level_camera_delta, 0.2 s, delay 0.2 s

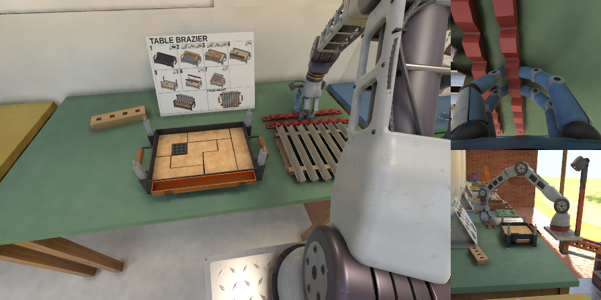R 333 488 644, 0 100 0, -14 0 99, 16, tips 18 -36 146, 18 -4 140, -18 -4 140, -18 -36 146. Base. Camera 503, 0 76 65, 100 0 0

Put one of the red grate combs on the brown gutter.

R498500509500500500485t500517496i500485491m500484490r500529492 B500500500
